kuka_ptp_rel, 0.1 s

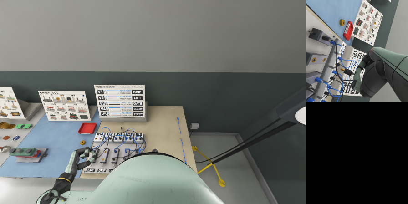R joints -90 7 100 -73 -102 0, 308 367 196, 63 -66 -41, 72 70 -1, 0, tips 23 47 129, 25 61 131, 8 55 75, -13 52 67. Torso joints 705. Base. Head 0 49. Camera 108 0 903, 66 0 -75, 0 -100 0

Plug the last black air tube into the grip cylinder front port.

PTP_REL {A1 0.02, A2 -0.07, A3 -0.34, A4 0.08, A5 0.14, A6 0.39}
SET_thumb({thumb_x 0.0, thumb_y -0.7, thumb_z 1.0})
SET_index({index_x 0.2, index_y 1.8, index_z 1.0})
